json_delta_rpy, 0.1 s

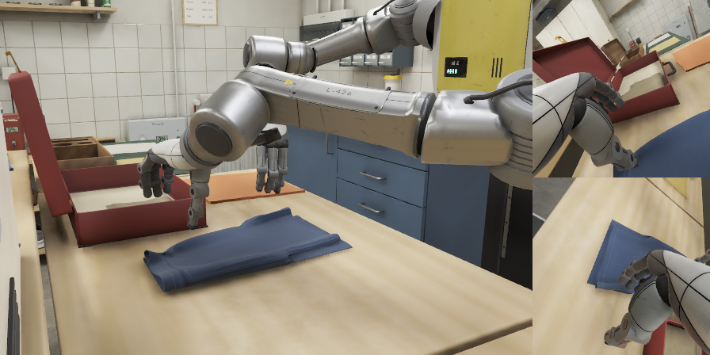R 505 -141 92, 1 -34 -94, 17 93 -33, 77, tips 11 5 134, 25 98 136, 7 97 135, -11 98 131. L 718 2 93, 4 -39 -92, -36 86 -37, 77, tips 11 -5 134, 25 -98 135, 6 -97 136, -12 -98 132. Base. Camera 867 747 311, -36 -90 -23, -93 37 -1

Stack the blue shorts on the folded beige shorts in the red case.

{"right": {"position": {"x": 2.1, "y": 0.0, "z": 5.2}, "rotation": {"roll": 2.0, "pitch": -0.6, "yaw": -2.0}, "grip": 0.76}, "left": {"position": {"x": -5.3, "y": 4.2, "z": 2.3}, "rotation": {"roll": 0.6, "pitch": 0.6, "yaw": 2.3}, "grip": 0.76}}
